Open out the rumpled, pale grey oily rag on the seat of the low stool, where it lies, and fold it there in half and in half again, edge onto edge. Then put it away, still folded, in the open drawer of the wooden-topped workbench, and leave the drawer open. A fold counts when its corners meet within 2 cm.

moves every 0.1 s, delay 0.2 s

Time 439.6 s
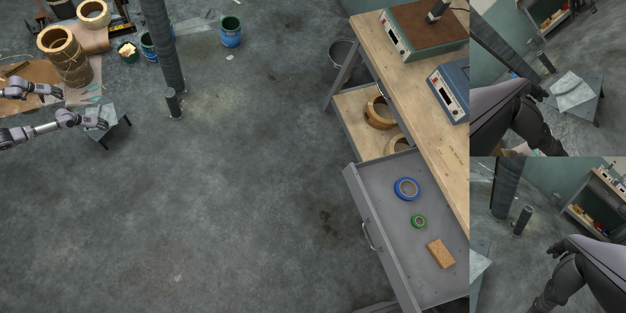C568 R291933474500600500596500527096t515488623i526605624m505606625r484606622l460602603e223843410 L207942527500600500404500473096t515512623i526395624m505394625r484394622l460398603e113871490

hold
R504502493500502499500 L493499498500501500500t500497501i500503501m500504500r500504500l501503501
R511505483501504497500 L482497494500502500500t500493501i499507501m500507500r501507500l501505503
R515508471501506496500 L471497490500503500500t500490501i499510501m500510500r501510500l502507503
R516509463501507495500 L466497487500504500500t500489500i499510500m500511500r501510500l501506503
R517509457500508493500 L470496488500503500500t500490500i499510500m500511500r501511500l501505502
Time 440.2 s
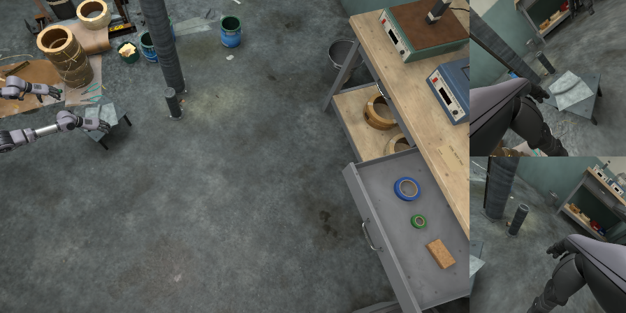C568 R296934467504600501598496522096t515488623i526605624m505606625r484606622l460602603e221849406 L200941525500600500403500476089t515505624i525402626m505401625r485401622l461403606e106867490

R516507454500508492500 L477497491499503500500t500490500i499510500m500511500r501511500l501506502
R514505453500507492500 L486498495t500489500i499510500m500511500r501511500l502508502
R512503450499507492500 L494499499t500489500i499510500m500511500r501510500l502509501
R508500449498507492500 Lt500494500i500501500m500501500r500505500l502508501
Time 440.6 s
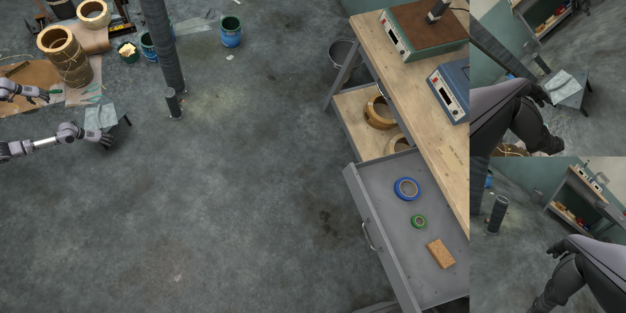C568 R303937448514599500598486510096t515488623i526605624m505606625r484606622l460602603e213860396 L190940521500600500402500480062t515492624i524415626m505415625r486415622l463411609e095862491

R505497449498506491500 Lt501479497i499509499m500505499r500505500l502508500
R501494451497505491500 Lt500501500i500502500m500503500r500502500l500502500
R498492452497505491500 Lt500501500i500503500r500502500l501503500
R496490455497504492500 L500500500r500501500
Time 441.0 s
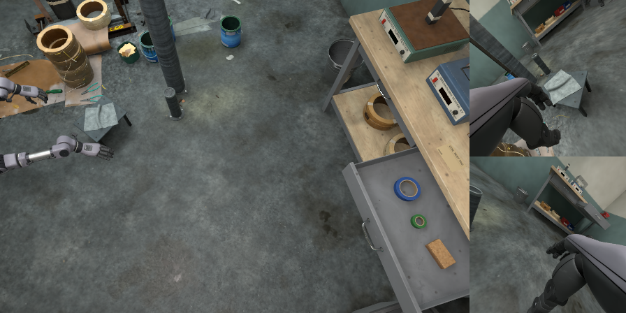C568 R305936425526596496597474502096t515488623i526605624m505606625r484606622l460602603e202869385 L189940521500600500402500480039t516477623i523424625m505422625r486422622l465421609e095861491

R494488459497503492500
R494488467497502493500
R495490475497502495500
R497494486498501497500
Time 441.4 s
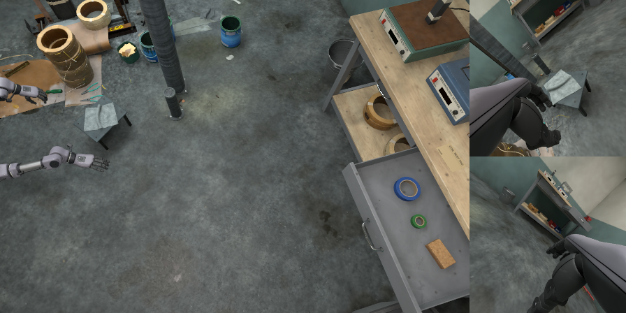C568 R303931407537592490593463499096t515488623i526605624m505606625r484606622l460602603e192875374 L189940521500600499402500480046t515483624i523423626m505423625r487423622l466422609e095862491

hold
hold
hold
R500500500
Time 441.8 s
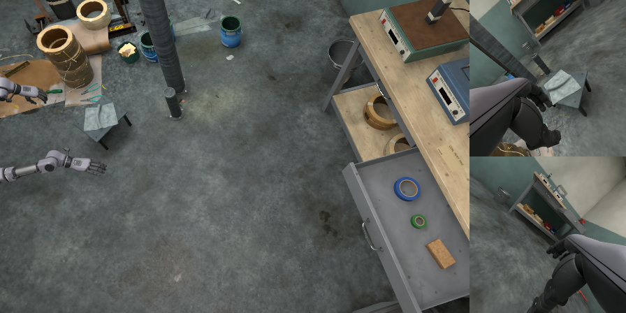C568 R303929404539591488592460499096t515488623i526605624m505606625r484606622l460602603e189875372 L189940521500600500402500480046t515483624i523423626m505423625r487423622l466422609e095862491

B504499499
B515498496
B529497491
B543495487
B553493484
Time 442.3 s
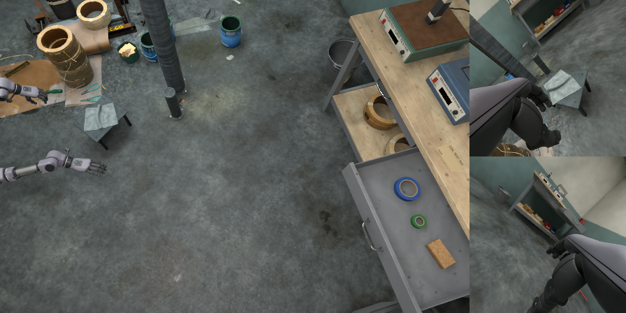C568 R305930402539591488592461498096t515488623i526605624m505606625r484606622l460602603e195875373 L192940521500600500402499480046t515483624i523423626m505423625r487423622l466422609e102862492

B557492483
B559492483
B555493484
B547494486
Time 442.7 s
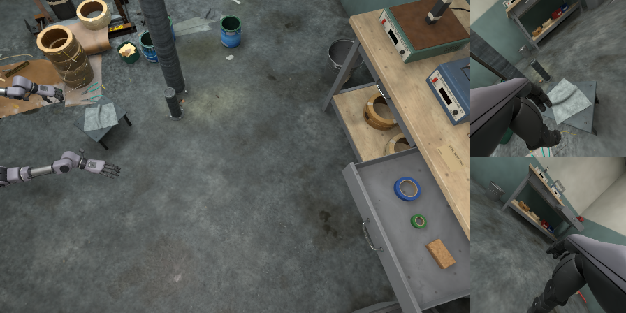C568 R329929398539591486592460494096t515488623i526605624m505606625r484606622l460602603e217875373 L223940522500600500401500485046t515483624i523423626m505423625r487423622l466422609e131862498

B536495489
B523497493
B509499497
hold
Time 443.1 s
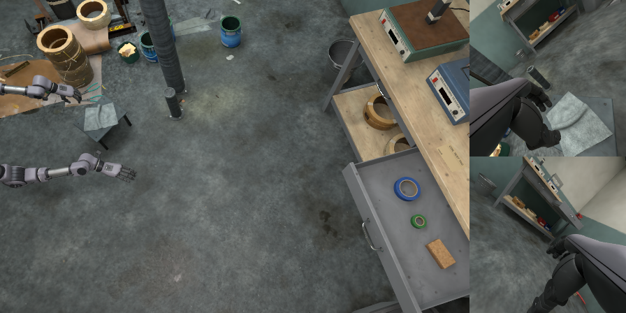C568 R349929394538591485591460490096t515488623i526605624m505606625r484606622l460602603e233875373 L248939522500600500401500489046t515483624i523423626m505423625r487423622l466422609e150862501

hold
hold
hold
hold
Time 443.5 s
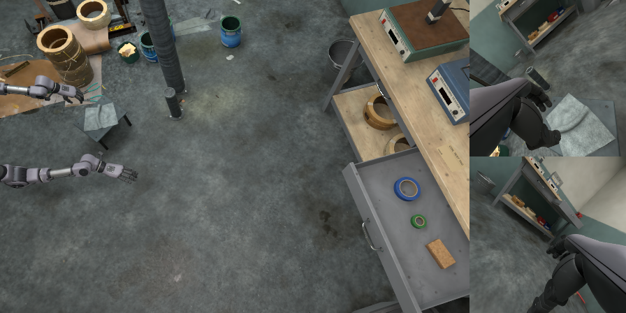C568 R348930393537591484591461490096t515488623i526605624m505606625r484606622l460602603e232875373 L246940522500600500401500489046t515483624i523423626m505423625r487423622l466422609e150862501

hold
hold
hold
R501503500 L501503500
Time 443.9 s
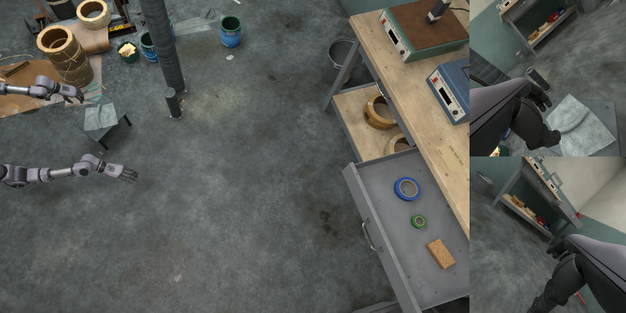C568 R348929393538591484591461490096t515488623i526605624m505606625r484606622l460602603e233875373 L247940522500600500401500489046t515483624i523423626m505423625r487423622l466422609e150862501

R501507500e500508500 L501508500e500508500
R500513500e499516500 L500513500e499515501
R499519500e499521500 L499518500e499519501
R499523500e501521500 L499523500e501522499
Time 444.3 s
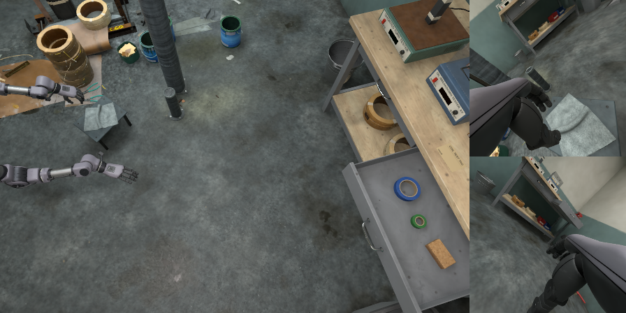C568 R349932393538591484591460490096t515488623i526605624m505606625r484606622l460602603e233879373 L248942522500600500401500489046t515483624i523423626m505423625r487423622l466422609e151865501

R500527500e502520501 L500527500e503523497
R501524500e501520500 L501525500e502522498
R501520500e500520500 L501521500e500521500
R500520500e500521500 L500520500e499520500
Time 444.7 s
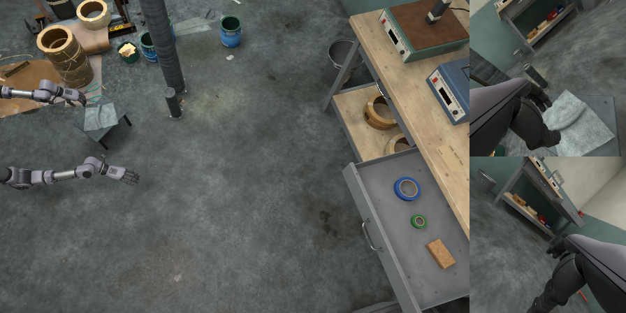C568 R348942393538591484591461490096t515488623i526605624m505606625r484606622l460602603e233887374 L247953522500600500401500489046t515483624i523423626m505423625r487423622l466422609e151875500

R499522500e500521500 L499521500e500521500
R500520500e500521500 L499519500e499520500
R500520500e500521500 L500520500e499521500
R500520500e500520500 L500520500e500520500
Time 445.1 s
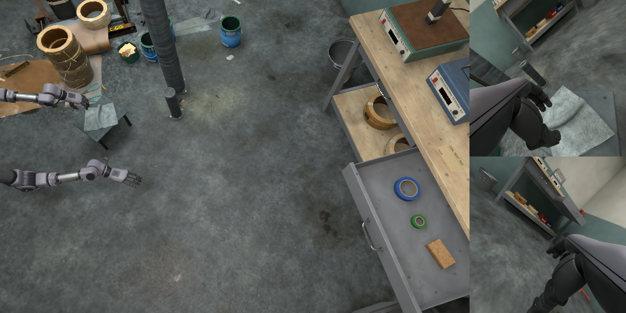C568 R348951393538591484591460490096t515488623i526605624m505606625r484606622l460602603e233897374 L247962522500600500401500489046t515483624i523423626m505423625r487423622l466422609e151884500

R500520500e500520500 L500519500e500520500
R500519500e500520500 L500520500e500520500
R500519500e500520500 L500520500e500520500
R500520500e500520500 L500519500e500520500
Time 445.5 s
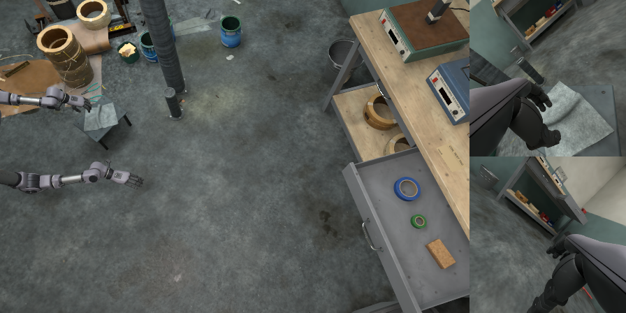C568 R348960393538591485591461490096t515488623i526605624m505606625r484606622l460602603e233905374 L247970522500600500401500489046t515483624i523423626m505423625r487423622l466422609e151892500

R500521500e500521500 L500520500e500520500
R500521500e500521500 L500521500e500521500
R500520500e500521500 L500520500e500520500
R500519500e500521500 L500519500e500520500
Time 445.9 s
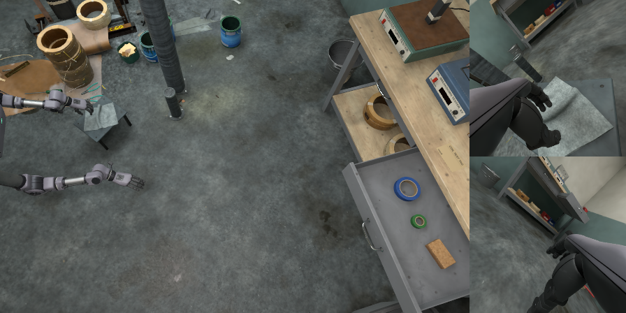C568 R348969393538591484591461490096t515488623i526605624m505606625r484606622l460602603e233914374 L247979522500600500401500489046t515483624i523423626m505423625r487423622l466422609e151901500

R500517500e499521499 L500517500e499519501
R500512500e498519499 L500512500e498516502
R500507500e499511499 L500507500e499509502
R500502500
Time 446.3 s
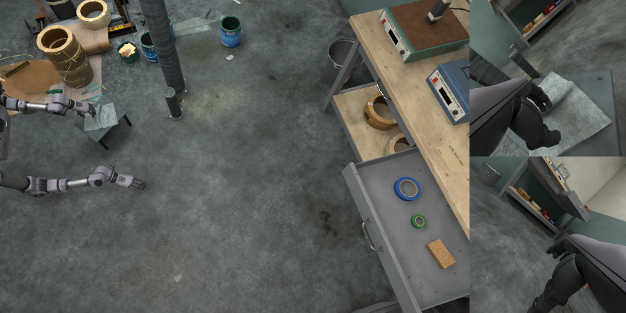C568 R348977393538591484591461490096t515488623i526605624m505606625r484606622l460602603e233923373 L247987521500600500401500489046t515483624i523423626m505423625r487423622l466422609e150909500

hold
hold
hold
hold
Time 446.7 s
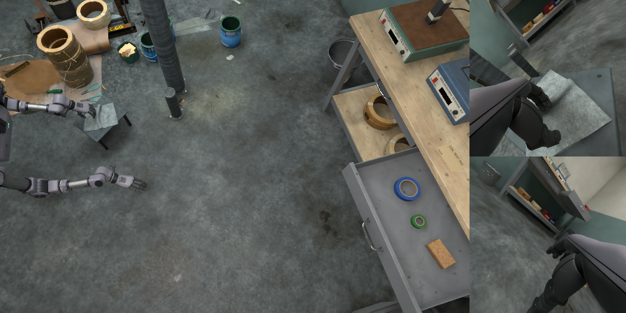C568 R348978393538591484591461490096t515488623i526605624m505606625r484606622l460602603e233924373 L247988522500600500401500489046t515483624i523423626m505423625r487423622l466422609e150910501

L499501500
L500504500
L500505501
L500505501
L499506500
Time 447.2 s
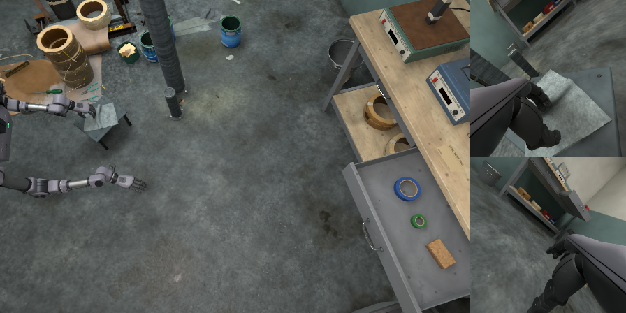C568 R348978393538591484591461490096t515488623i526605624m505606625r484606622l460602603e233924373 L247989522500600500401500489046t515483624i523423626m505423625r487423622l466422609e151910500

L499506500
L499505500
L499505500
L500506500
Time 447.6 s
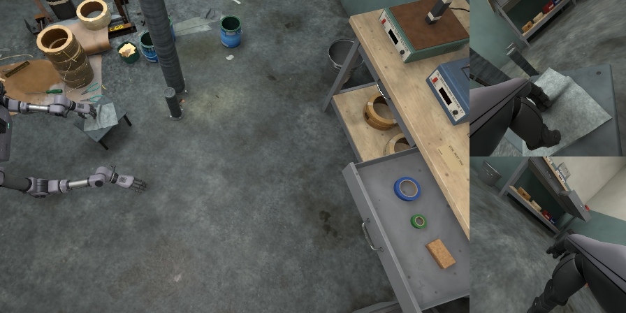C568 R348978393538591484591461490096t515488623i526605624m505606625r484606622l460602603e233924373 L247991522500600500401500489046t515483624i523423626m505423625r487423622l466422609e152911499

L500506500
L500505500
L500505500
L500505500
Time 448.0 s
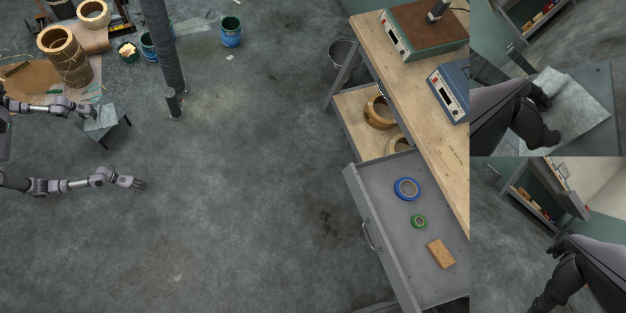C568 R348978393538591484591461490096t515488623i526605624m505606625r484606622l460602603e233924373 L247994522500600500401500489046t515483624i523423626m505423625r487423622l466422609e153912499

L500506500
L500500500
hold
hold
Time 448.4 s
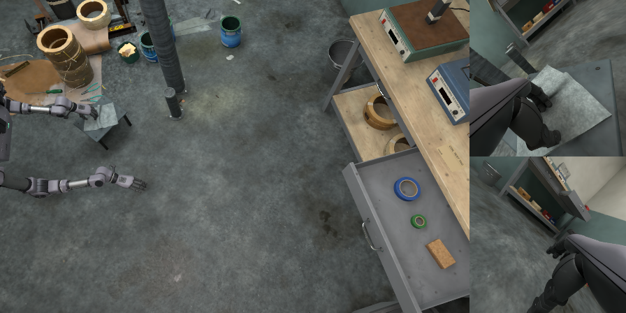C568 R348978394538591485591461490096t515488623i526605624m505606625r484606622l460602603e233924373 L247995522501600500401501489045t515484624i523424625m505424625r487423622l466422609e153912498

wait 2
Lt499499500
L499500499500499500500
L494501496501496500500
L489501492501492500500
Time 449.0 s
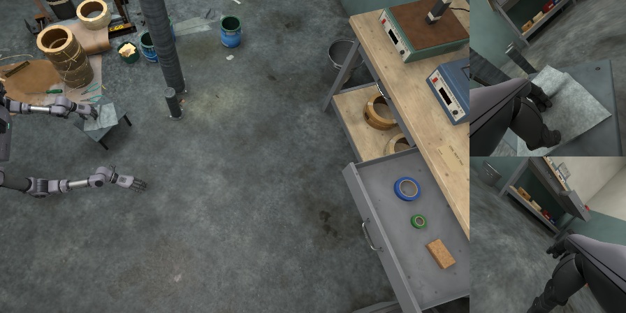C568 R348978393538591484591461490096t515488623i526605624m505606625r484606622l460602603e233924373 L247995522500600500401500489045t515483624i523423626m505423625r487423622l466422609e153912498

L486501489500489500500
L485502488500488500500t501501500i500501499
L486501488500488500500
L487499489500490500500
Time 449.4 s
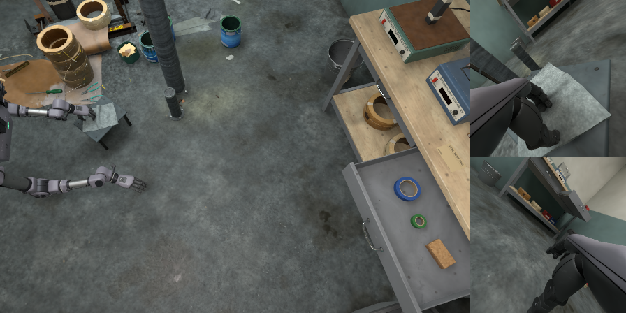C568 R348978393538591485591461490096t515488623i526605624m505606625r484606622l460602603e233924373 L243995519500600500403500477045t514483624i523423626m505423625r487423622l466422609e149912490

L490488493500494500500
L491477496
L490476497i500499501
L488482497
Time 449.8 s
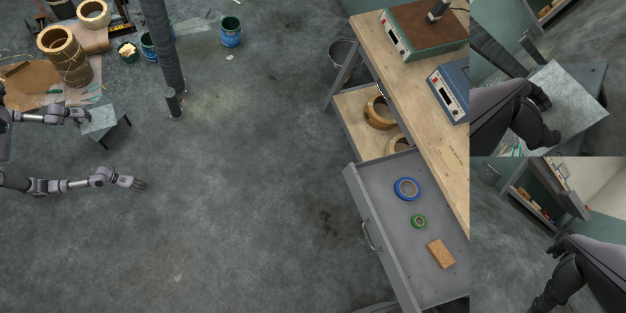C568 R348978393538591484591461490096t515488623i526605624m505606625r484606622l460602603e233924373 L238991515500600501406501465045t515483624i523424625m505423625r487423622l466422609e143909485

L491490497
hold
hold
hold
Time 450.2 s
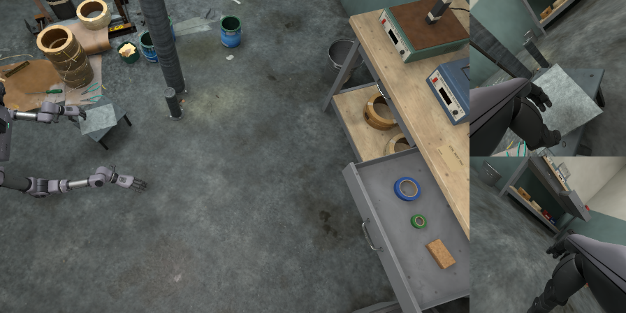C568 R348978394538591485591461490096t515488623i526605624m505606625r484606622l460602603e233924373 L233985514500600501406500465046t515483624i523423626m505423625r487423622l466422609e139905486

hold
hold
hold
L499500500
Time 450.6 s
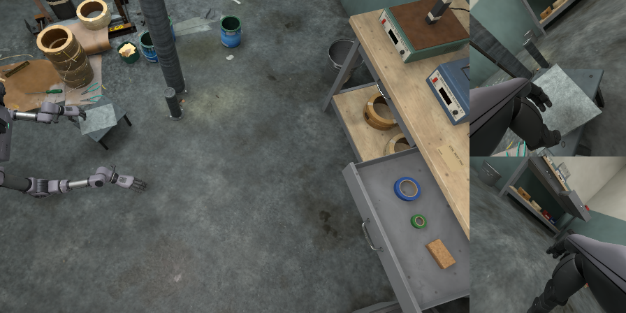C568 R349978393538591484591460490096t515488623i526605624m505606625r484606622l460602603e233924373 L234985513500600501406500465046t515483624i523423626m505423625r487423622l466422609e139905486

hold
L500500501
hold
hold
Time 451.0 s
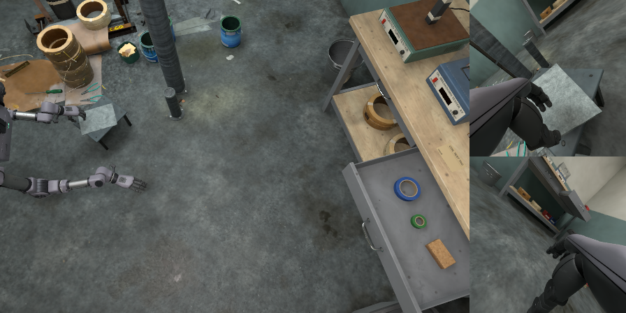C568 R348978393538591484591461490096t515488623i526605624m505606625r484606622l460602603e233924373 L233985514500600501406500465046t515483624i523423626m505423625r487423622l466422609e138905486

L500508500500501500500t500497500i500504500m500504500r500504500l501503500
L501516500t500495500i499505500m500505500r500505500l501505500
L501519500500501500500i499506500m500505500r500505500
L501519500t500496500i499506500m500505500r500505500l501505500
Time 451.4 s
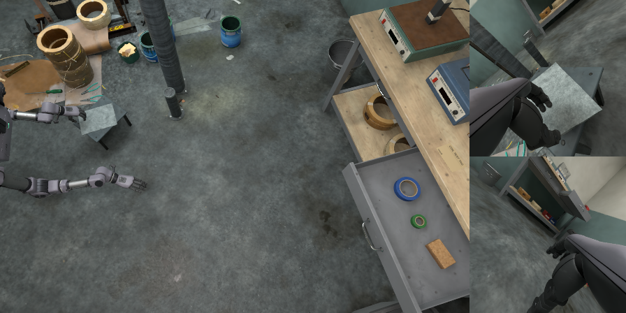C568 R348978393538591484591461490096t515488623i526605624m505606625r484606622l460602603e233924373 L233988514500600501406500466040t515481624i523426626m505426625r487426622l466425609e140906485

L500516500500501500500t500497500m500504500l501504500
L500512500t500497500r500503500
Lt499500500i500502500r500502500l500502500
L499503500t500491498i499506498m500503499r500505500l501505500
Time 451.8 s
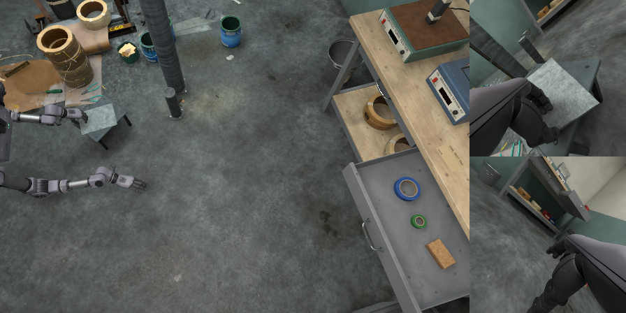C568 R348978393538591484591460490096t515488623i526605624m505606625r484606622l460602603e233924373 L234995514500600501405501468031t515477624i522432626m505431625r487431622l467430609e143909484

Lt501482496i499510498m500505499r501507500l501507500
Lt502481495i499511497
Lt501490498i499506499m500503500r500504500l501504500
Lt500500501m500502500r500504500l501504500
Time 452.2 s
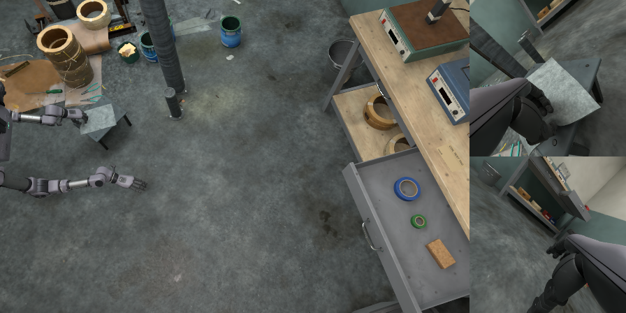C568 R349978394538591484591460490096t515488623i526605624m505606625r484606622l460602603e233924373 L234995514501600501405501468008t516462621i522441623m505436624r488437622l469437609e143909484

Lt500504502i500501501m500501501
Lt500497499i500504499m500503500r500504500l501503500
Lt502481492i499512496m500507498l501502500
Lt505466481i498520491m500511496r500503500l500502500
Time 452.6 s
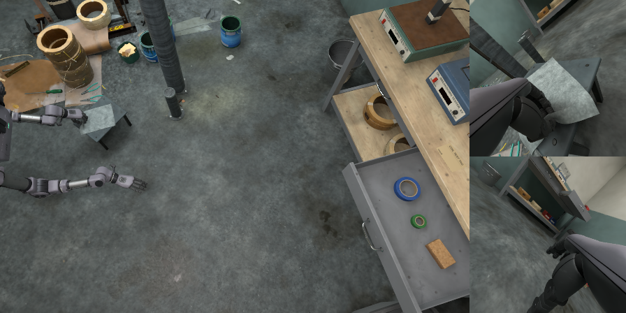C568 R349978394538591485591460490096t515488623i526605624m505606625r484606622l460602603e233924373 L234995514501600501405501468008t516463622i521443624m505439624r488441622l469441609e143909484

Lt505467481i498520491l500502500
Lm500508497r500502500l501502500
Lt506468481i498522491m500509497r500503500l501503500
L500499500t506467481m500510497
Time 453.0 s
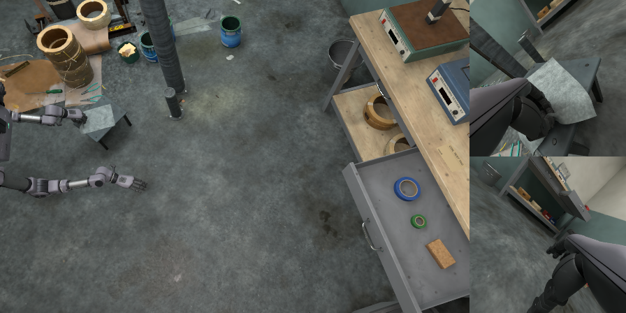C568 R348978393538591484591461490096t515488623i526605624m505606625r484606622l460602603e233924373 L234995514500600501405501468000t515458621i521444624m505444623r488444622l470443609e143909484

L504492501t506466480i498523490m500510496r500503500l501503500
L509483503t506465479i498524489m500511496r500503500l501503500
L515475505t507465479i498525488m500512495r500503500l501503500
L520472507r500503500
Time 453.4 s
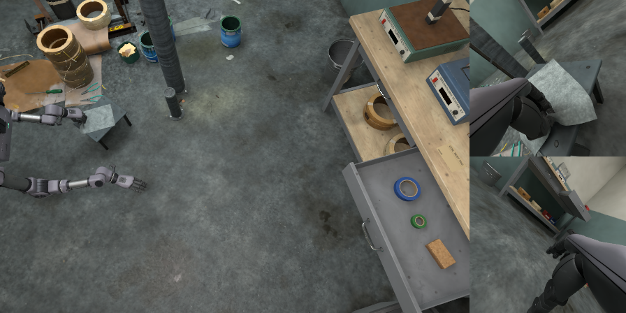C568 R348978393538591484591461490096t515488623i526605624m505606625r484606622l460602603e233924373 L236992514500600500405500467000t514458621i521444625m505445624r489448622l471447610e143908486

L526474509t507463478i498526488m500512495l500502500
L530477509i498526487
L532480509m500513494r500501500l500502500
L533484510t507462477i498527487r500502500
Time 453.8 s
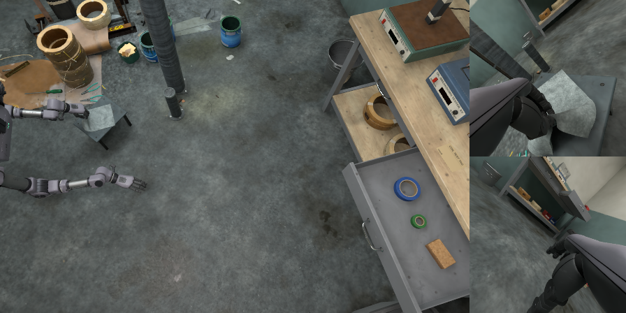C568 R348978393538591484591461490096t515488623i526605624m505606625r484606622l460602603e233924373 L246981518500600501405500467000t514459622i521445626m505445625r489451622l471449610e147911491

L533496511
L533507511t507461476m500514493l500501500
L534515510i498528486
L531519508
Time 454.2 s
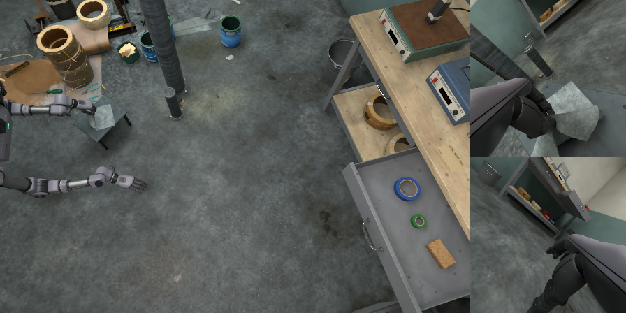C568 R348978394538591484591460490096t515488623i526605624m505606625r484606622l460602603e233924373 L260978523500600500405500467000t514459623i521445626m505446625r489452622l471451610e160917495

L528521508m500514493
L524522508t507460475
L519519506
L513513504i498528485m500514493
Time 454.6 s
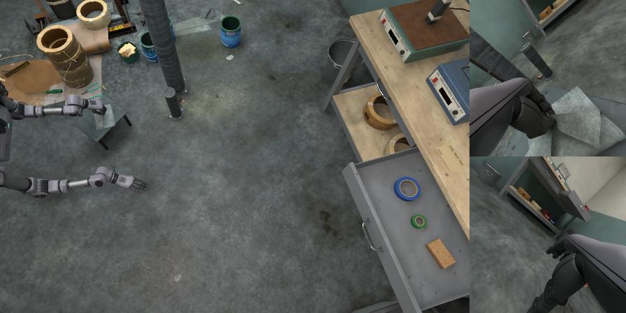C568 R349978393538591484591460490096t515488623i526605624m505606625r484606622l460602603e233924373 L273987526500600500405500468000t514459623i521446626m505446625r489453622l472451610e175922494

L506507502
hold
hold
hold
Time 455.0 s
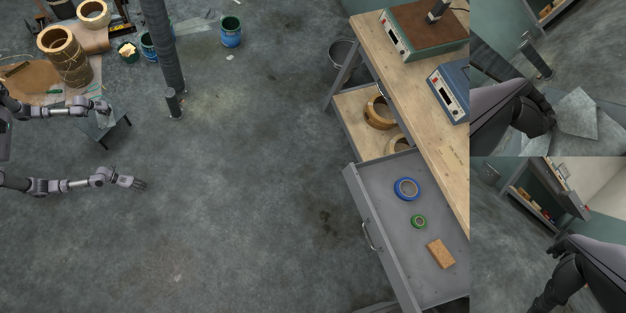C568 R349978393538591484591460490096t515488623i526605624m505606625r484606622l460602603e233924373 L277991527500600501405500468000t514459623i521446626m505446625r489453622l472451610e179923493

hold
Lt507461477i498527486m500513493
Lt504476488i499515492m500505496r499493500l499493501
Lt502500498i500496498m500493499r499487500l497485501
Lt501515501i501487499m500486500r499484500l496482500
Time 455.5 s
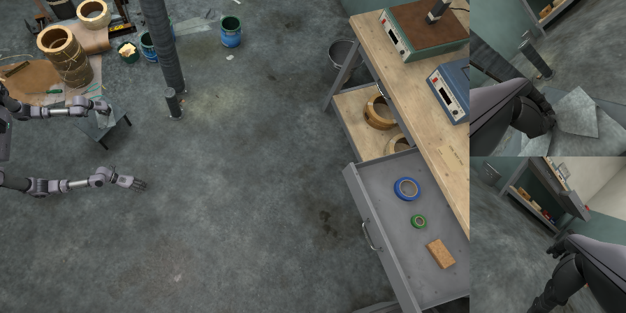C568 R348978393538591484591461490096t515488623i526605624m505606625r484606622l460602603e233924373 L276991527500600501405500467000t514459623i521446626m505446625r489452622l472451610e179923493

Lt501518502i501487499m500486500r499490499
Lt500517502i501488500r499490500
Lt500506501i500496500m500498500l499497499
Lt500500501
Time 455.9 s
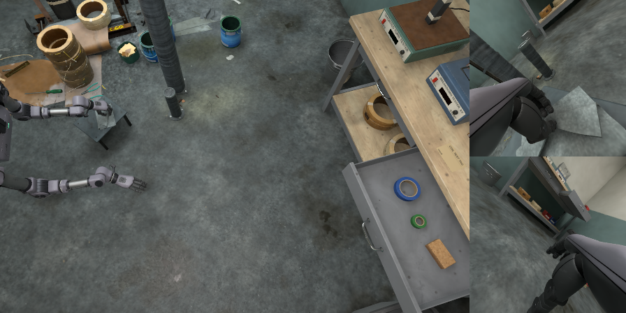C568 R348978393538591484591461490096t515488623i526605624m505606625r484606622l460602603e233924373 L276991527500600501405500467025t515473624i522433625m505432625r488437621l468433610e179923493

L501497500t500498500r500499500
L505486502i500501501
L507477504500503500500
L505476507500511500500i500501500
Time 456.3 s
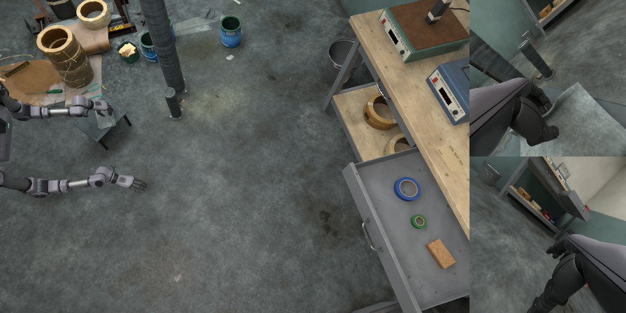C568 R348978393538591484591461490096t515488623i526605624m505606625r484606622l460602603e233924373 L277990527500600501405500467029t515475624i522431625m505432625r487431622l467431609e179923494

L500482509500520500500
L494491510500526500500
L490498510499528500500
L489501510499530500500
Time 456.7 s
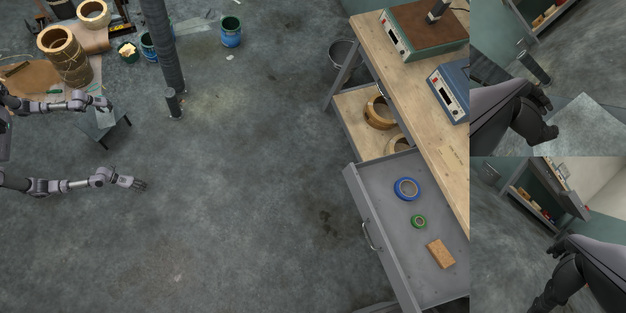C568 R349978393538591485591460490096t515488623i526605624m505606625r484606622l460602603e233924373 L278981530500600501401500488028t515475624i522432625m505432625r487431622l467431609e177919506

L489501510499531500500
L490501510500530500500
L491501510500530500500
L490502509499530500500
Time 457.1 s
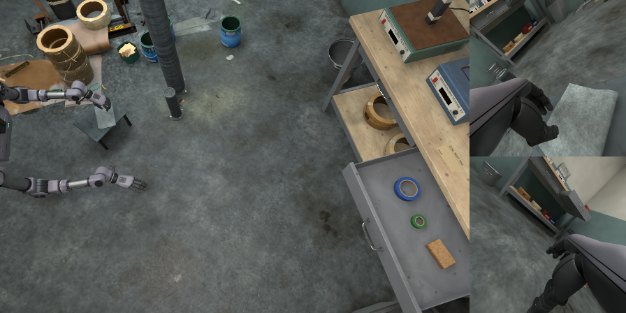C568 R348978393538591484591461490096t515488623i526605624m505606625r484606622l460602603e233924373 L273981534500600501405500532028t515475624i522432625m505432625r487431622l467431609e177911521

L490501509499530500500
L490501510500530501500
L490501510500529501500
L491501508499526500500
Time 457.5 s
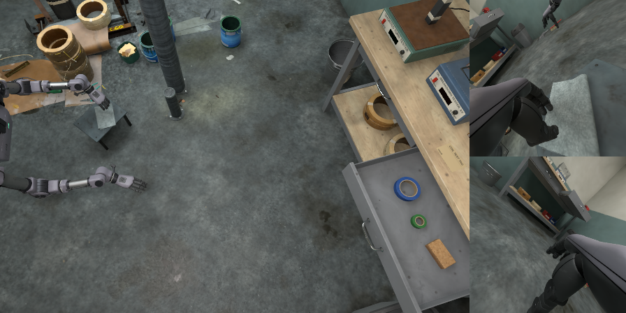C568 R348978393538591484591460490096t515488623i526605624m505606625r484606622l460602603e233924373 L269982538501600501429500570028t515475624i522432625m505432625r487431622l467431609e184907529

L492501507499523500500
L494501505500518501500
L496501504500513501500
hold
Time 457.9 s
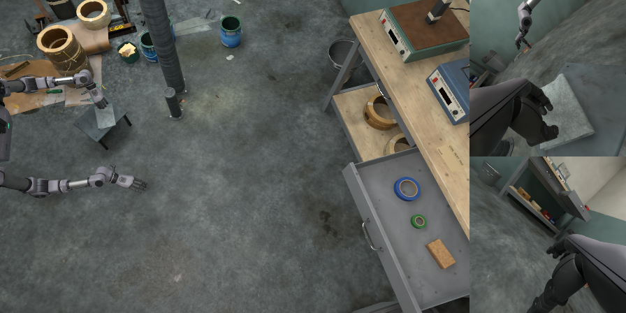C568 R348978393538591484591460490096t515488623i526605624m505606625r484606622l460602603e233924373 L266982542501600500460501591028t515475624i522432625m505432625r487431622l467431609e192907531

hold
hold
L501509499500501500500
L503518498
